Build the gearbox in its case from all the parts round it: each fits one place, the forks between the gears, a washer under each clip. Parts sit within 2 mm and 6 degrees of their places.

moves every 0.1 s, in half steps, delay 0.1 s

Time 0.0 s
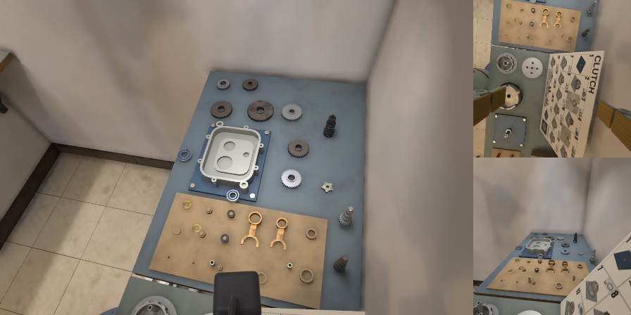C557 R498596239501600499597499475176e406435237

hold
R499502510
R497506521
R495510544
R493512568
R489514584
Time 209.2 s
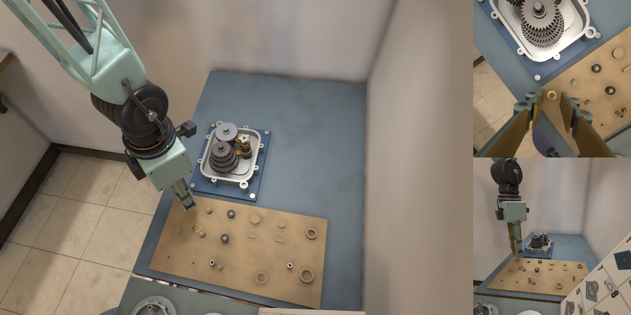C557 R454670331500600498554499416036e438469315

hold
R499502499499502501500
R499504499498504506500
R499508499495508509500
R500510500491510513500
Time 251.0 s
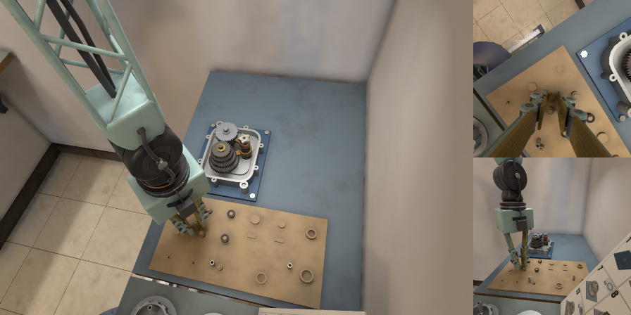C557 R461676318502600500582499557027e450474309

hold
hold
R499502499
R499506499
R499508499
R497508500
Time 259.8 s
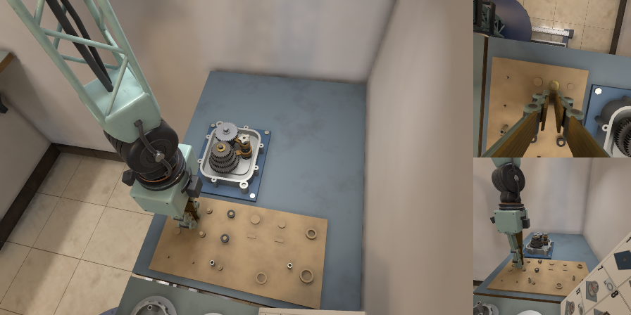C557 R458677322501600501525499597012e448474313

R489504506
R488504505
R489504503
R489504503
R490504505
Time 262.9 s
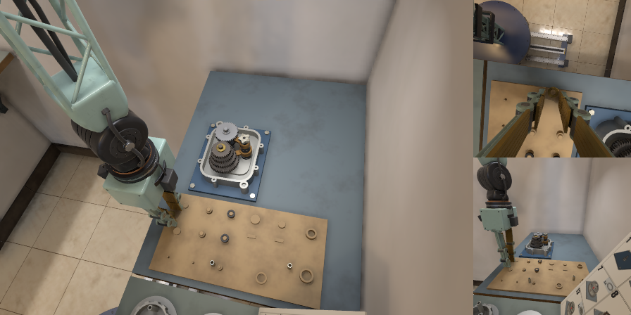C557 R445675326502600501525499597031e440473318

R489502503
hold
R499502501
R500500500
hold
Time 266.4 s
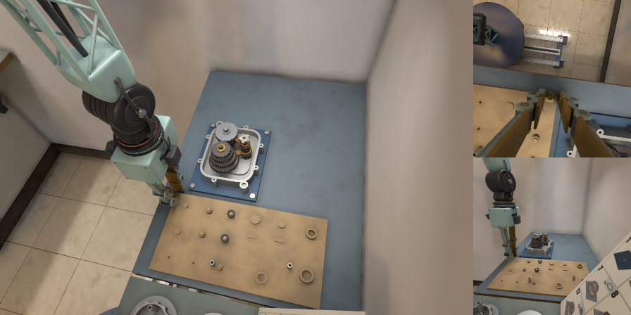C557 R446676340501600500525500597031e435475325

hold
hold
R502506504
R503506505
R503506508
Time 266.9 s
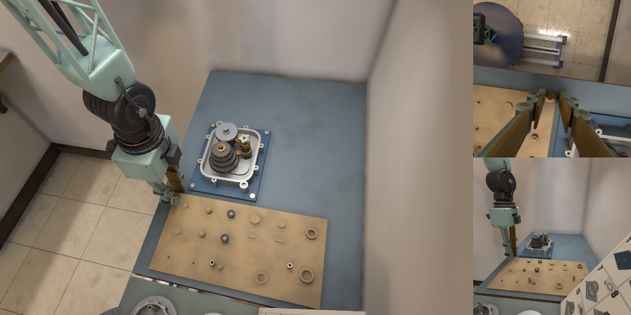C557 R446676340501600500525500597031e435475325

R503506508
R505506507
R503504505
hold
hold
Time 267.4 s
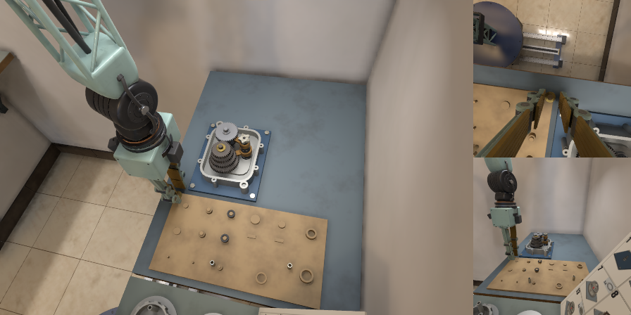C557 R447676341501600500525500597031e435475325

R500502500
R500500497
hold
R499498499
hold
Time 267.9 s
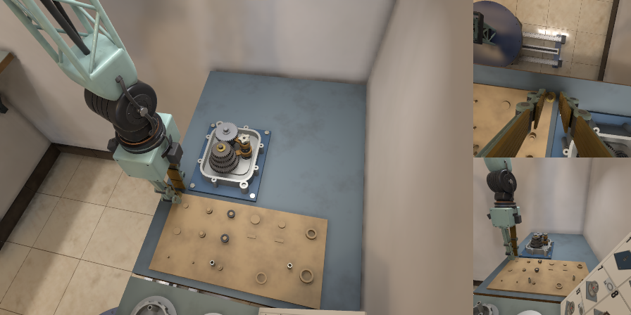C557 R447676341501600501525499597031e435475325

hold
hold
R500502500
R500504500
R500504500
R500504503
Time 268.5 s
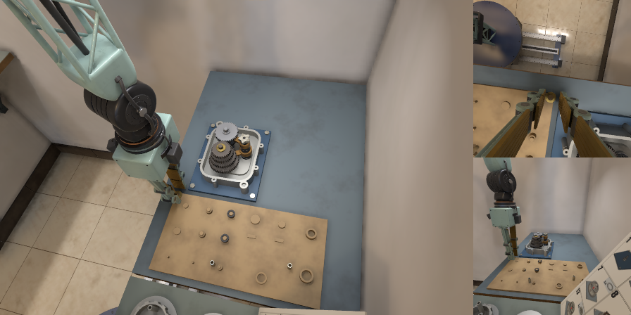C557 R446676341501600501525499597031e435475325

hold
R502502504
R500502506
R500502506
hold
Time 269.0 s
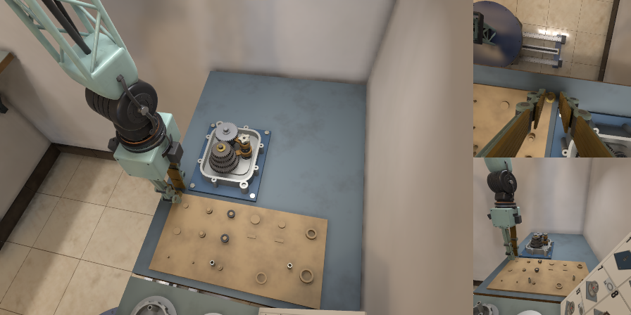C557 R446676342501600500525499597031e435475326

hold
R499500499
R497498497
R498496496
R500494497
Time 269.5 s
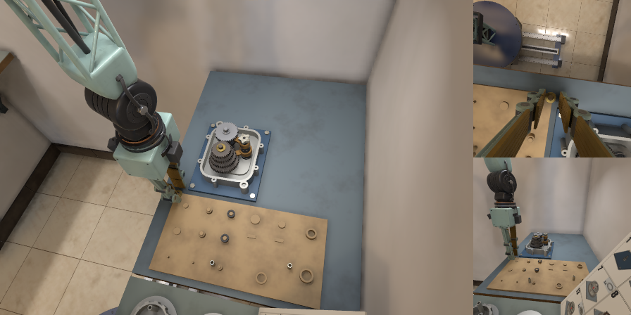C557 R446676342501600501525499597031e434475326

hold
hold
hold
R499500501500506500500
R499500501500514500500
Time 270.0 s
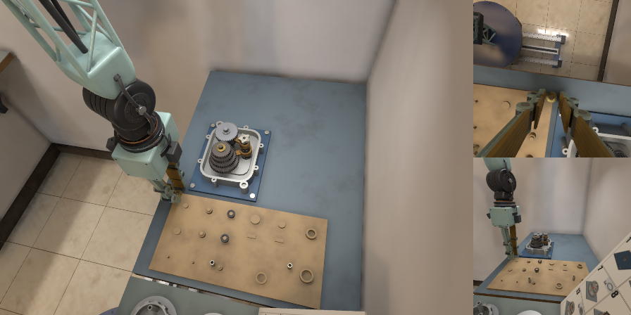C557 R446675341501600501525499597031e434474325

R499500501500524500500
R497500503500530500500
R497498503500532500500
R499498504500532500500
R500498503500532500500
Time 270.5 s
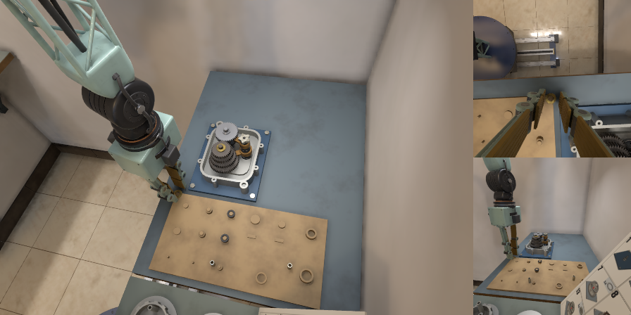C557 R446675342502600501543499590031e433474325

R497500503500532500500
R497500503500534500500
R497500503500534500500
R500500503500532500500
R499500504500532500500
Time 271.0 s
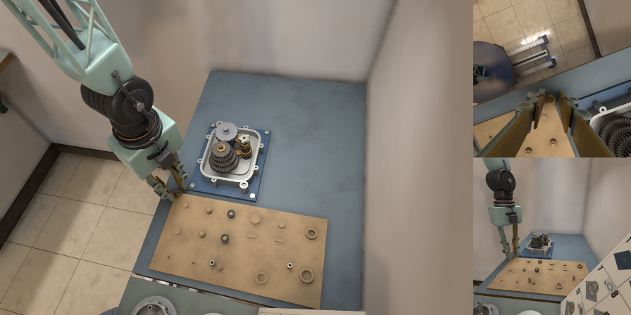C557 R446675342502600500571499570031e433474326

R497500503500532500500
R497502503500528500497
R499502501500520500500
R499504501500510500500
hold
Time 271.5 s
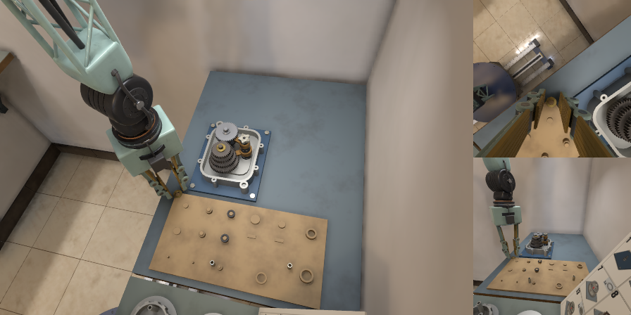C557 R446675343502600499587499549029e432474326

hold
hold
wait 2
R500502500
R501506501
R501508501
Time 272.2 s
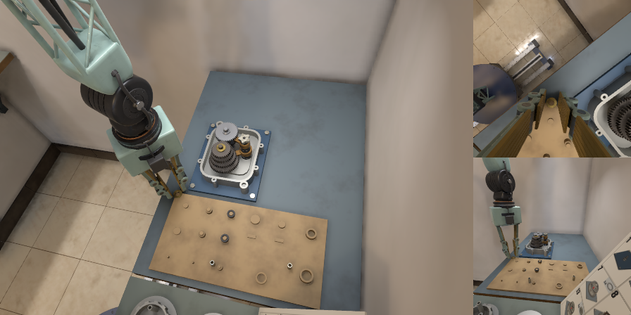C557 R445676343502600500588499548028e432474327

R500510500
R500508500
hold
R501502499
hold
